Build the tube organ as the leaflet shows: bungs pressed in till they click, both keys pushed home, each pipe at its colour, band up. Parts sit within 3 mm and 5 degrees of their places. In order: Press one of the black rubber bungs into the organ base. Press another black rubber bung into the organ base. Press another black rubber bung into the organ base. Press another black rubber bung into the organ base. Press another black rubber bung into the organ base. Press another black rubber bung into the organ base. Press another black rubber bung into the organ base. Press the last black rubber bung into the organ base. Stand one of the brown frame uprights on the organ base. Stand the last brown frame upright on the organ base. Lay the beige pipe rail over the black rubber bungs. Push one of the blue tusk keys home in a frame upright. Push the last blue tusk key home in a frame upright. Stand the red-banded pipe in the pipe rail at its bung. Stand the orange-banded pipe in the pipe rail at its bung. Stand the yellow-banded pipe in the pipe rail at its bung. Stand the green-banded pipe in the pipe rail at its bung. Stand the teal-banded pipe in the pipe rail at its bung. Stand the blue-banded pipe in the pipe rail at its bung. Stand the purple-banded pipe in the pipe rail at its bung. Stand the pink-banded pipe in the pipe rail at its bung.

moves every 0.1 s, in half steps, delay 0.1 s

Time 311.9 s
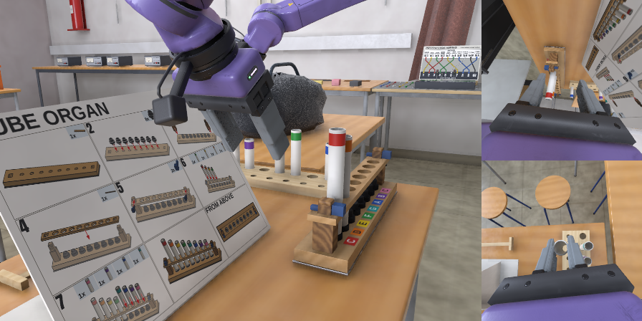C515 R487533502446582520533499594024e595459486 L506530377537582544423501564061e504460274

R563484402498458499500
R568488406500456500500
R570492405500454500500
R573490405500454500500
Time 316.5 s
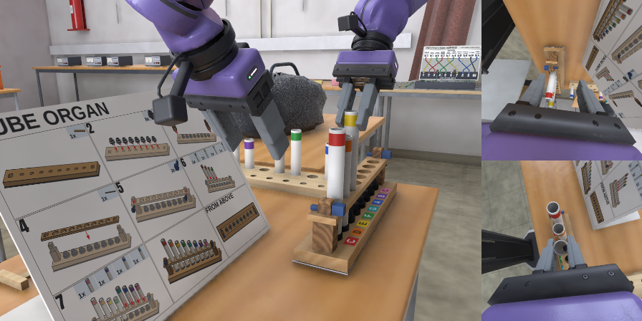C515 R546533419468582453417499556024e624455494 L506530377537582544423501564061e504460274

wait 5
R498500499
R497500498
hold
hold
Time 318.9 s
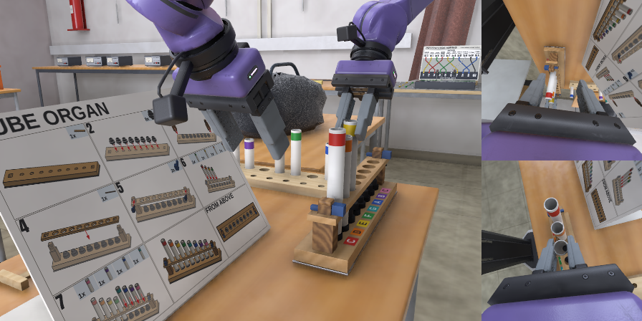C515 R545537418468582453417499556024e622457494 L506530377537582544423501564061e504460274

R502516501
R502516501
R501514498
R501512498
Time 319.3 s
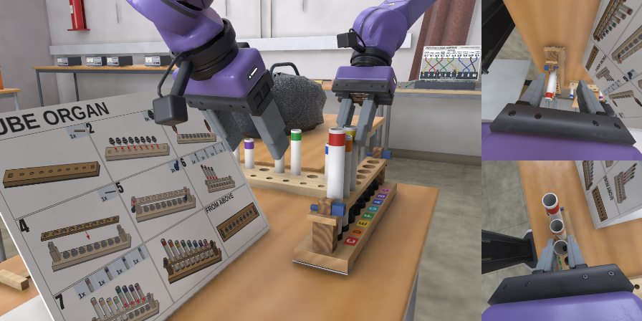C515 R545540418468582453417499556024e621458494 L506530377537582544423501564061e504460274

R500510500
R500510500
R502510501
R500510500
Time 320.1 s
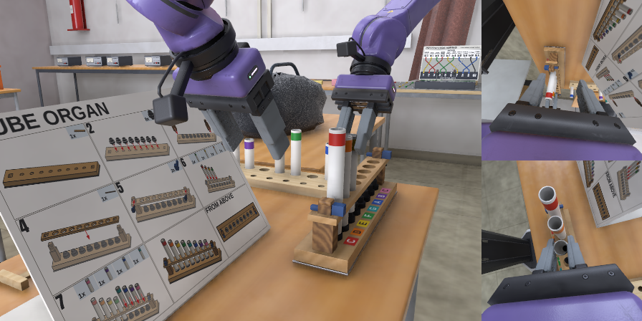C515 R545543418468582453417499556024e619459494 L506530377537582544423501564061e504460274

R500508500
R500508500
R500508500
R500508500
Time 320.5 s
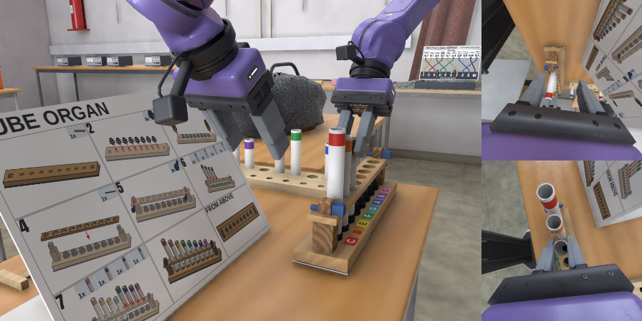C515 R545544418468582453417500556024e619460494 L506530377537582544423501564061e504460274

R500508500
hold
R502506501
R502508501
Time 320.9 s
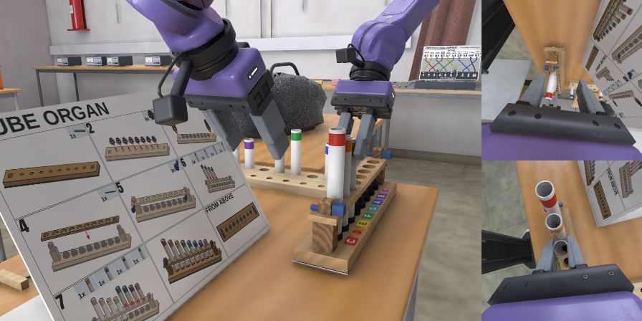C515 R545545418468582453417499556024e618460494 L506530377537582544423501564061e504460274

R502510501
R500500500
hold
hold
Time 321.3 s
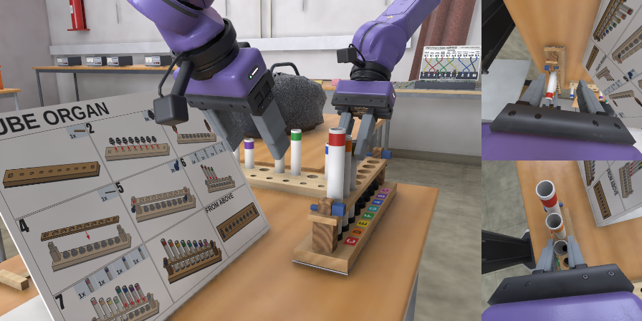C515 R545545418468582453417499556024e619460494 L506530377537582544423500564061e504460274

hold
hold
hold
hold
hold
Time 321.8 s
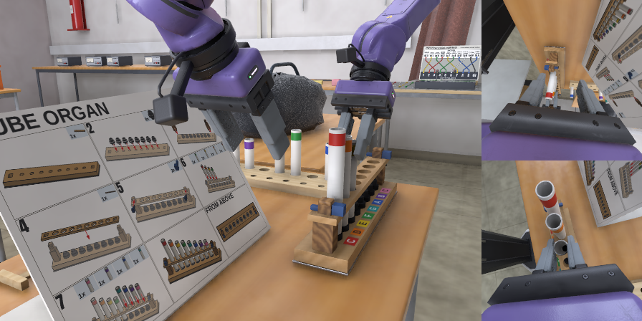C515 R545545418468582453417499556024e619460494 L506530377537582544423501564061e504460274

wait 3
R500500500500500500514
R500500500500500500510
hold
hold
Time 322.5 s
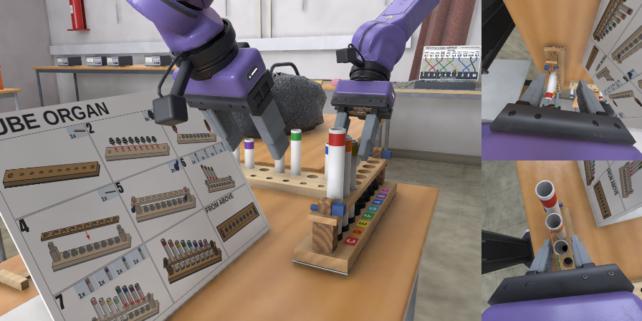C515 R545545418468582453417499556034e619460494 L506530377537582544423501564061e504460274

R500498500
R500488500
R501476498
R501460498
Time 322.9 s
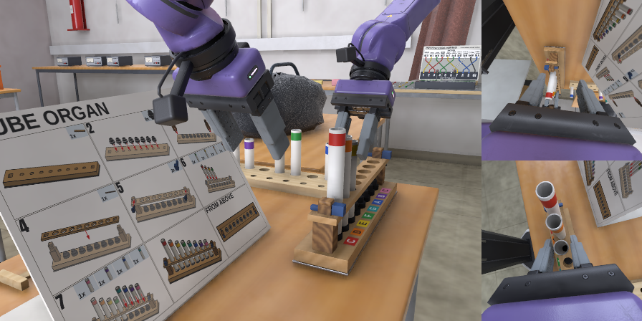C515 R545545418468582453417499556034e619460494 L506530377537582544423501564061e504460274

R502448501501502498500
R496440512501508496500
R488442528501516491500
R481462548502526487500
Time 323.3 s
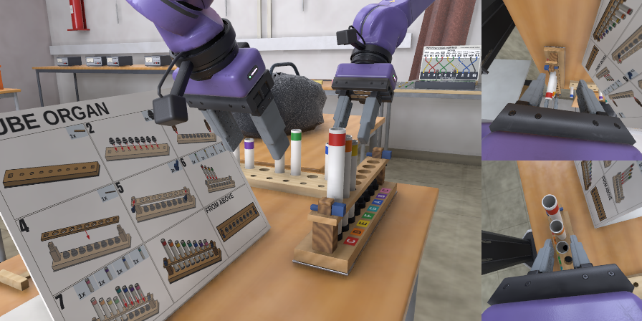C515 R545537419468583454418500558034e621457494 L506530377537582544423501564061e504460274

R477484562504536483500
R473502571505542482500
R469510576505544479500
R469512576505544479500
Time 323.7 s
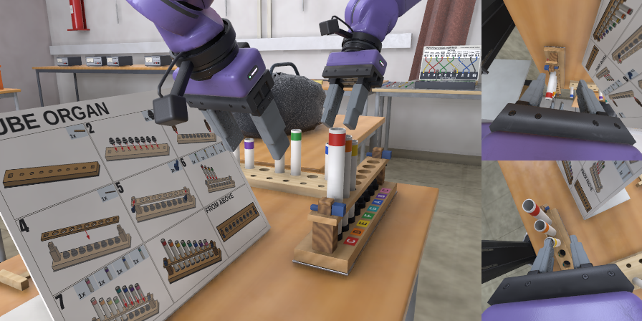C515 R542534428467586461430505571034e624454494 L506530377537582544423501564061e504460274

R468510578505546479505
R468510578506546480500
R470510579506546480500
R473510581506544480500
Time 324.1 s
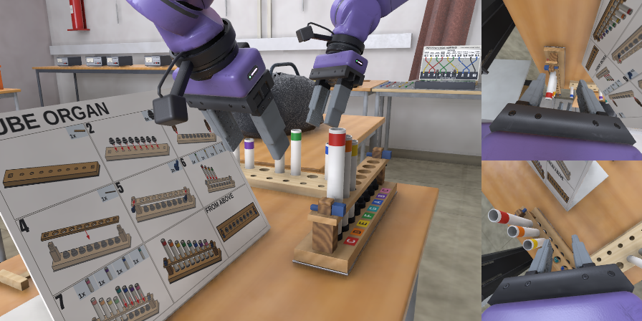C515 R537536440469591471450510586039e622453493 L506530377537582544423501564061e504460274

R478512582505544479500
R484512584505544479500
R491512584506546480500
R497510585506546480500
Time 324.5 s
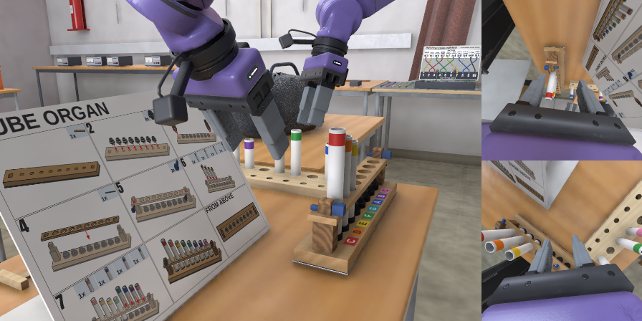C515 R533538453474594480472512595039e619451493 L506530377537582544423501564061e504460274

R500508588506546480500
R502506589505544479500
R502506589505544479504
R502506589505546479500
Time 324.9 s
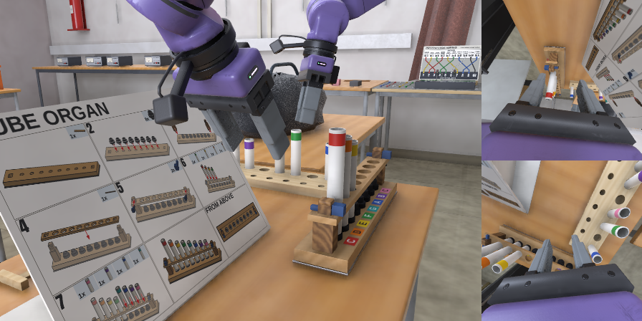C515 R533539468481598489500511599041e618450492 L506530377537582544423501564061e504460274

R502506589506546480500
R502506589506546480500
R504508590506544480500
R505510588505542479500
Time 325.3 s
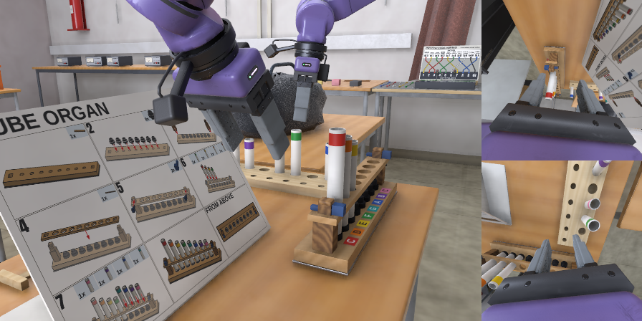C515 R533540480489599495522507597043e616449492 L506530377537582544423501564061e504460274

R505512584506540480500
R505518574504536483503
R503524558505530486500
R503528538503520492496
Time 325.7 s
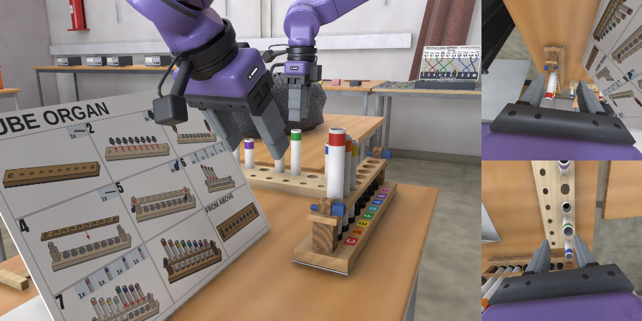C515 R534542492498600499543502590046e611450491 L506530377537582544423501564061e504460274

R501530520
hold
hold
hold
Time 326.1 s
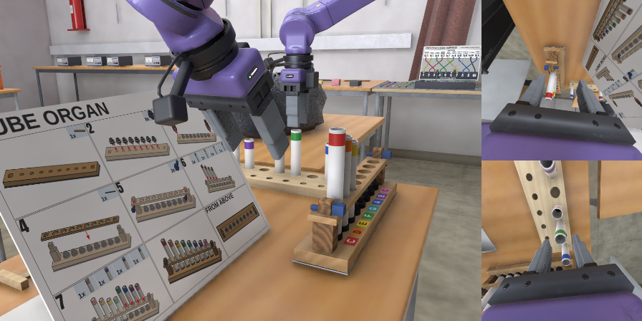C515 R534546496501600500548500587042e608452491 L506530377537582544423501564061e504460274

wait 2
R500506500500500500503
R498510499500500500497
R496518499
R496522499500498500493
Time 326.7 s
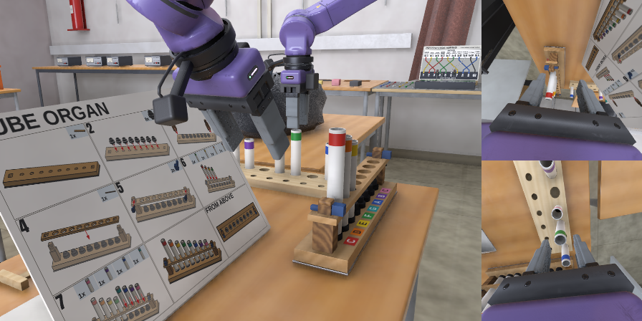C515 R534547496501600500548500587045e608452491 L506530377537582544423501564061e504460274

R496528499
R498532499
R501532498
R501528498
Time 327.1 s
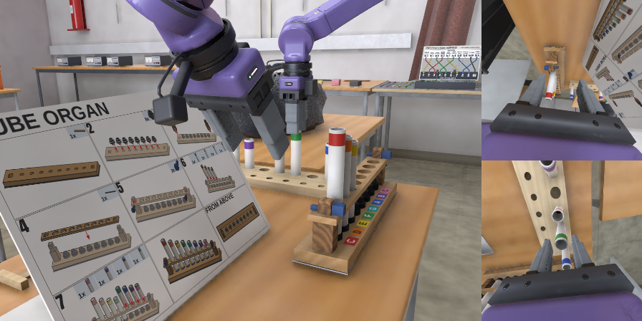C515 R533552496501600500548500588038e606455490 L506530377537582544423501564061e504460274

R500524500
R498518499
hold
hold
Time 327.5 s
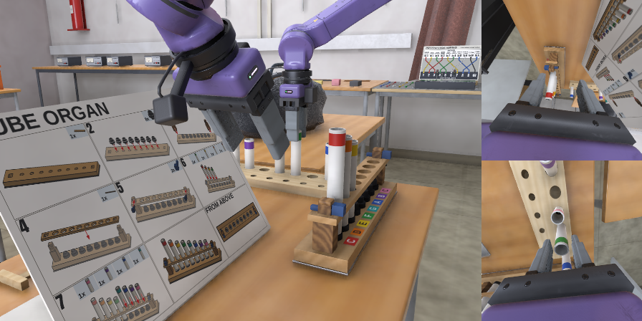C515 R533555496501600500548500588038e605456490 L506530377537582544423501564061e504460274

R500502500
R500500500500500500462
hold
hold
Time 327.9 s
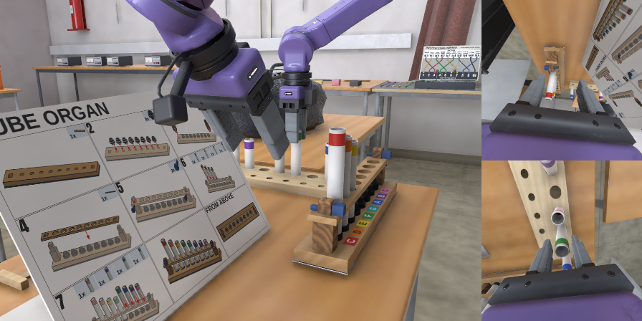C515 R533556496501600500548500588024e605457490 L506530377537582544423501564061e504460274

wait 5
R500492500
R500482500
R500466500
R499454497500502500500
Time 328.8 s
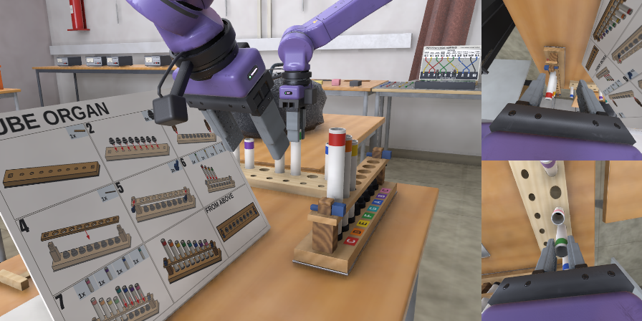C515 R533555496501600500548500588024e605456490 L506530377537582544423501564061e504460274

R498440489500506500500
R493434475500514500500
R487438455500526500500
R484446438500538500500
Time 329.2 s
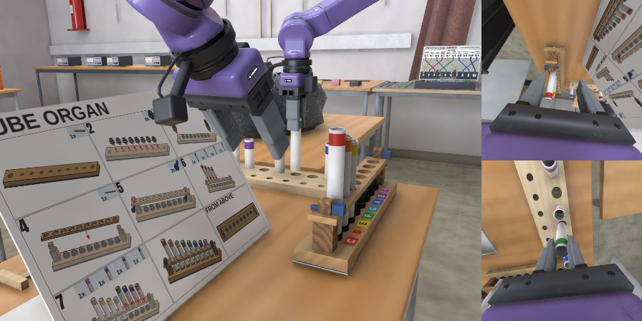C515 R533547494501600500550500587024e607452490 L506530377537582544423501564061e504460274

R486452425498544499500
R490452423498548499500
R499456421498550499500
R507460422500550500500
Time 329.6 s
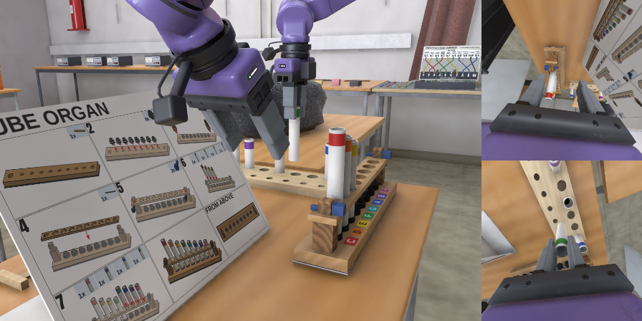C515 R530539484501600500567500574024e606448489 L506530377537582544423501564061e504460274

R516468421500550500500
R520472419500550500500
R525476418498550499500
R527478419498550499500
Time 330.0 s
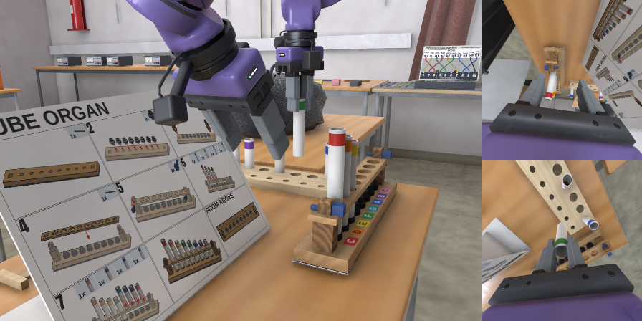C515 R532534473500600500584500554024e607444489 L506530377537582544423501564061e504460274

R530480421498550499500
R531480424500550500500
R533482423500552500500
R535482422500552500500
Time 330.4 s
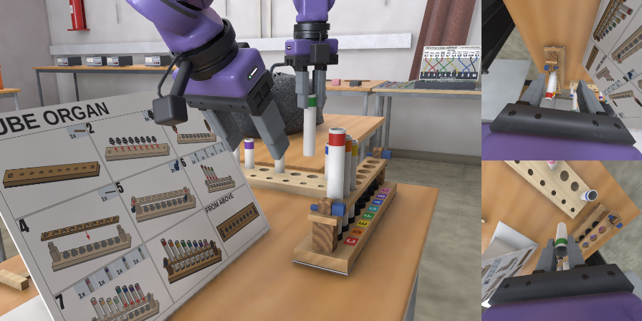C515 R536530460500600499595500530024e608442488 L506530377537582544423501564061e504460274

R537482421498550499500
R538482420498550499500
R541488412498550499500
R543494406498548499500
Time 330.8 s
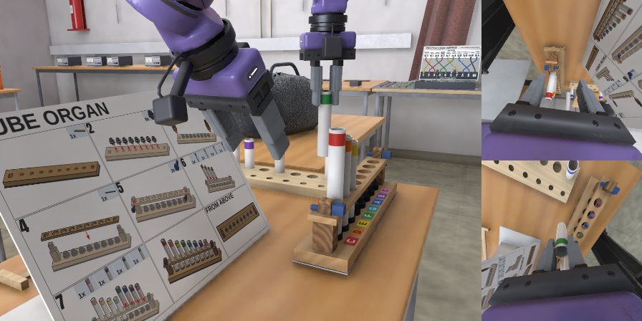C515 R542527449500600499600500504024e609440488 L506530377537582544423501564061e504460274

R543502406500544500500
R541508412500538500500
R533520431500528500500
R522530450498520499500
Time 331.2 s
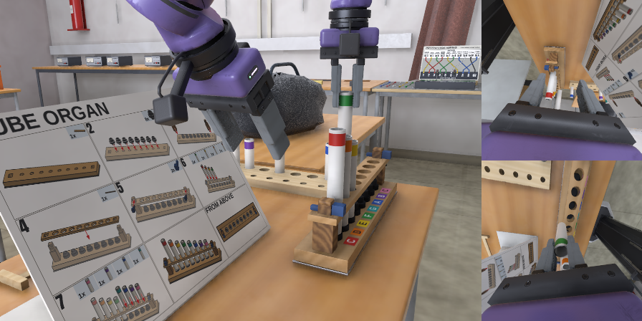C515 R549527435500600500598500480024e606439486 L506530377537582544423501564061e504460274

R512534472
R505532489
R501522498
hold
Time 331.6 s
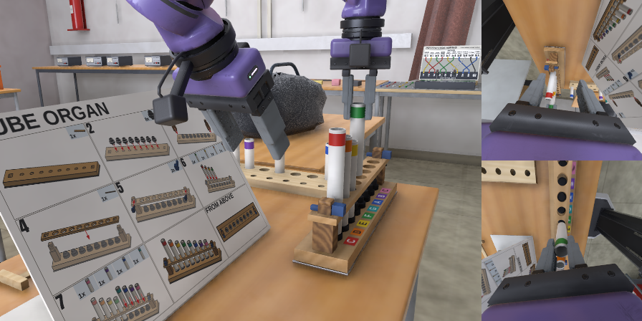C515 R552532428500600499596499471024e601441485 L506530377537582544423501564061e504460274

hold
hold
hold
R501502503
R501504506
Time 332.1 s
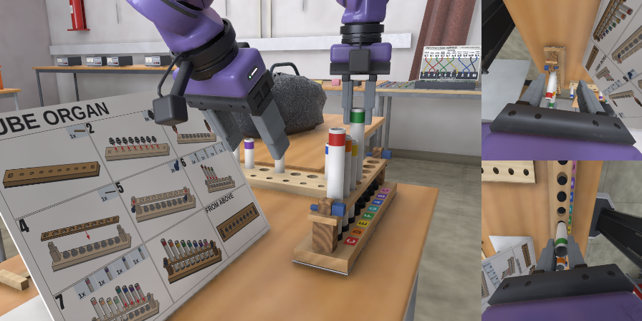C515 R552533428500600499596500471024e601442486 L506530377537582544423501564061e504460274

R501506506
R499510504
R499512502
R499512502
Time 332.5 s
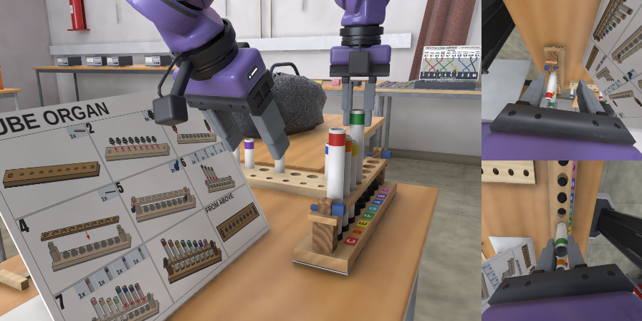C515 R552534429500600499596499471024e601443486 L506530377537582544423501564061e504460274

R497510501
R499508502
R500508500
R502510501
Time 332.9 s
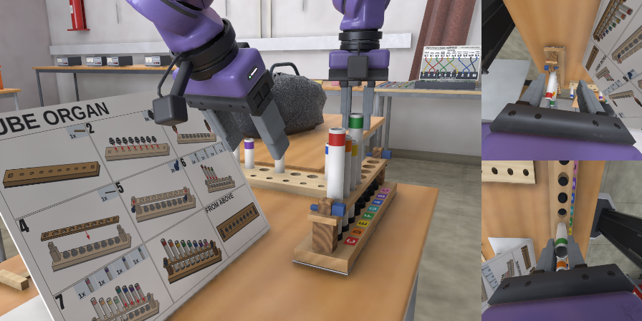C515 R551536429500600499596499471024e601443486 L506530377537582544423501564061e504460274

R500512500
R500516500
R500516500
R500516500
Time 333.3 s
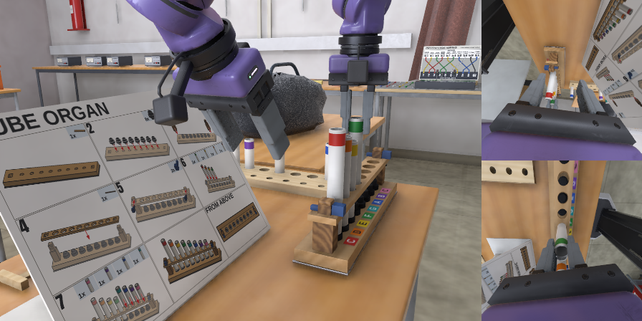C515 R551538429500600499596499471024e600444486 L506530377537582544423501564061e504460274

R500516500
R501516498
R501516498
R500516500
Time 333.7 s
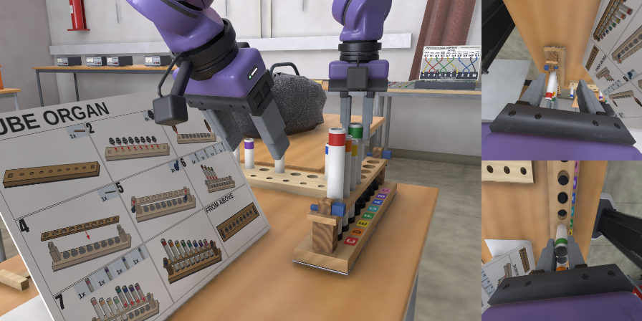C515 R551540429500600499596499471024e599446486 L506530377537582544423501564061e504460274

R499516502
R498516503
R498516503
R501514503
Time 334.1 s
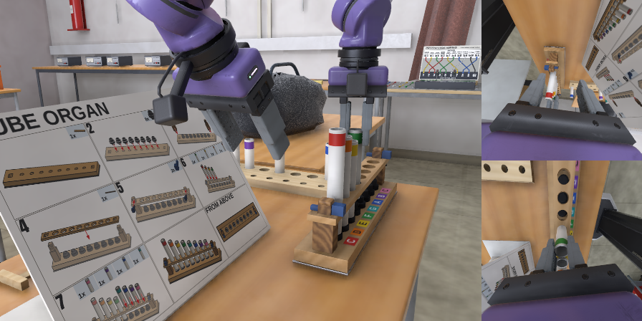C515 R551543429500600499596499471024e598447486 L506530377537582544423501564061e504460274

R501512503
R501510503
R502510501502500501500
R502510501
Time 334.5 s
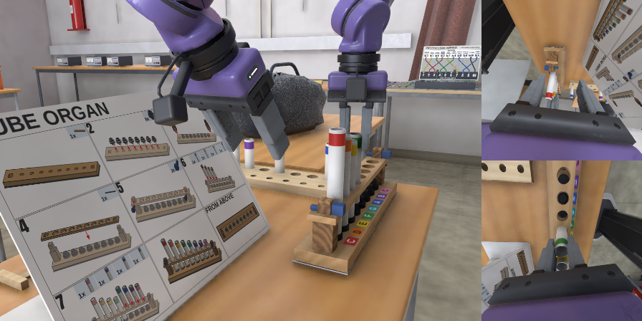C515 R551545430500600498596499471024e598448486 L506530377537582544423501564061e504460274

R500512500
R500500500500500500500
hold
R499492502
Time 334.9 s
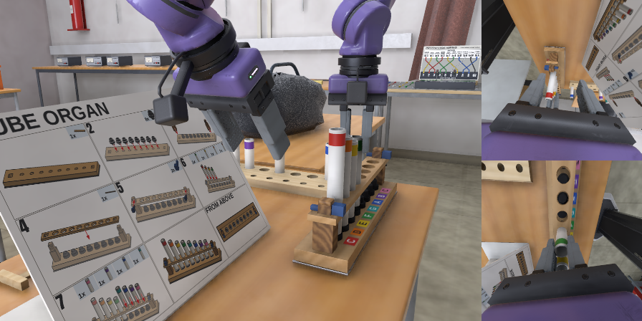C515 R551546430500600498596499471024e597449486 L506530377537582544423501564061e504460274

hold
hold
hold
hold
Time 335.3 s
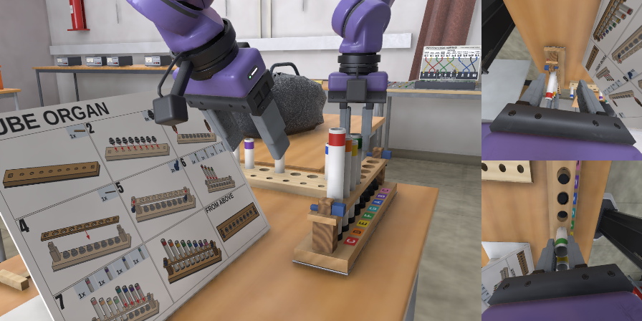C515 R551545430500600499596500471024e598448486 L506530377537582544423501564061e504460274

R500500500
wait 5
R499498497
hold
hold
R499500497
R499502497
